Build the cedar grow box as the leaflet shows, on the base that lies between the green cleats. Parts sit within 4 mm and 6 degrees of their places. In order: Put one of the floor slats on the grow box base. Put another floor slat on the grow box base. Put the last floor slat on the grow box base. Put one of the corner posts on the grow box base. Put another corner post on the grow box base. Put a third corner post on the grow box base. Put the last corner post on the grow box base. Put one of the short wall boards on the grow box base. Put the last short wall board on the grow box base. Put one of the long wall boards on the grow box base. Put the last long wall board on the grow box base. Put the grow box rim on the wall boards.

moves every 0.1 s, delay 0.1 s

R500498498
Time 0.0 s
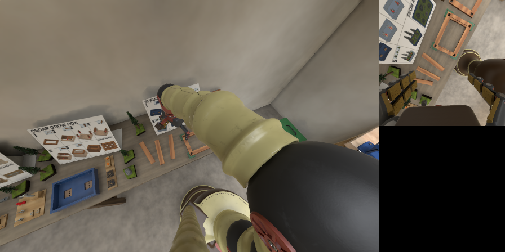C562 R484654325500600500577500436132e530532245

B501499503
B504498511
B508496523
B512494535
B516492546
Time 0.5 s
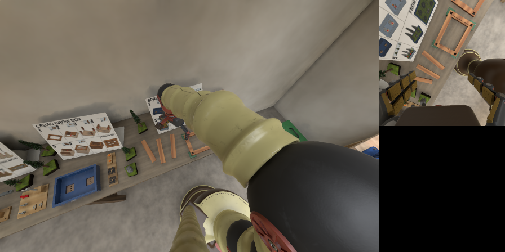C562 R484654325500600500577500436132e531532245

B520491556
B523489564
R500499499 B525488571
B527488577
B528487581
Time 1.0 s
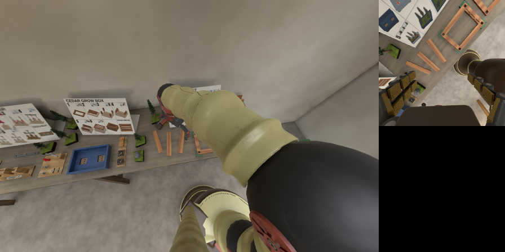C562 R484654325500600500577500436132e530532246

B529487582
B529487582
B529487581
B528487577
B526488572
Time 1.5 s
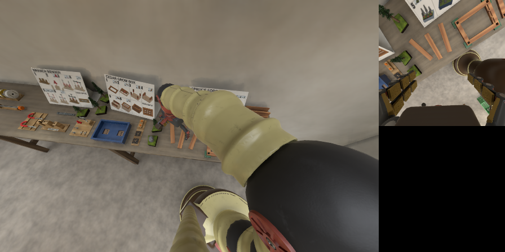C562 R484654325501600500577499436132e530532246

B523490565
B519491556
B516492546
B513494536
B509496524
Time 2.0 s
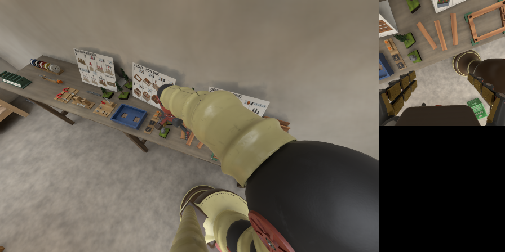C562 R484654325501600500577500436132e530532245

B504498512
hold
hold
hold
hold
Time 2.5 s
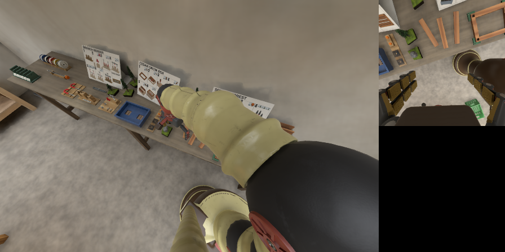C562 R484654325500600500577500436132e530532245

R502504503500499500460
R503512509500497500460
R506525519500494500460
R508536528500491500500
R509544535501489500500
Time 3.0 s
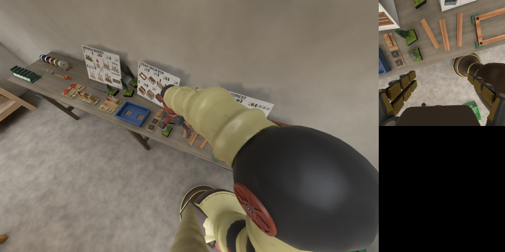C562 R486664333500600499582499443128e527537255

R510548536501489500460
R510549535501489500460
R510549534502489501460
R510550534502488501460
R510551534502488500500
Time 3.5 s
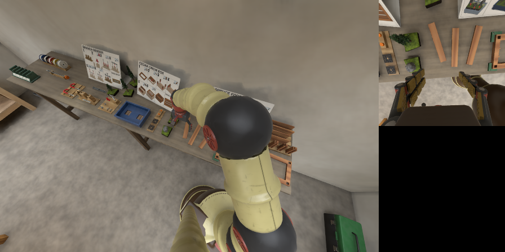C562 R491690351500600499592500461085e522552277

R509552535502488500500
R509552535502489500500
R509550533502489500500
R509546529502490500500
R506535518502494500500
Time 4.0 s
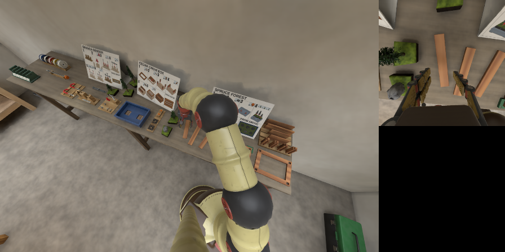C562 R496717368501600499598499480064e520574297

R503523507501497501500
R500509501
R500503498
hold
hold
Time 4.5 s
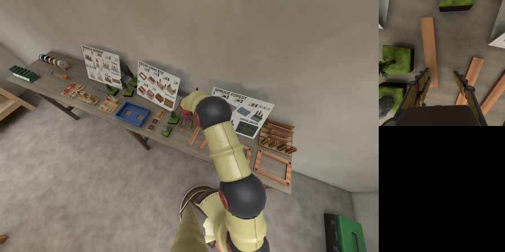C562 R496724371500600500598500482064e520579300

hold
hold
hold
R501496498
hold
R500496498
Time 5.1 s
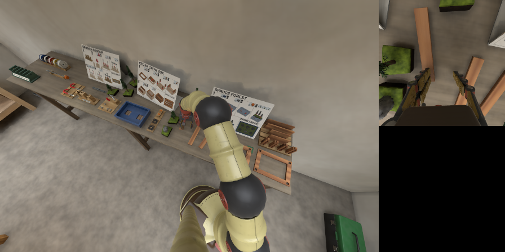C562 R497724371500600500598500482064e520579300

hold
hold
R503487516
R505476535
R505472551501499500500
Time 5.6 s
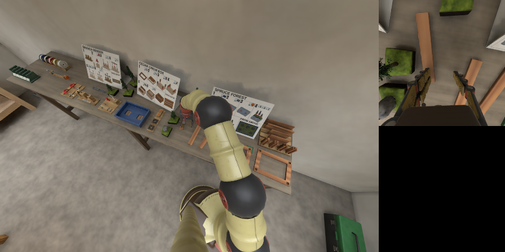C562 R498719378500600500598500482064e522580302

R502482554
R493499555
R485516550501499499500
R484524538
R487521526
